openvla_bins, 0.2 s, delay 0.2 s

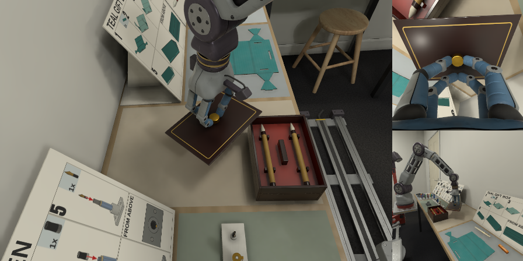R 29 -43 598, -1 56 83, -68 60 -41, 18, tips 19 -17 147, 18 17 147, -18 6 143, -18 -6 143. Base. Camera 566, -8 -62 -78

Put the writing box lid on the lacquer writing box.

167 141 115 128 97 93 5 128 128 128 128 128 128 128 128 128 128 128 128 128 128 128
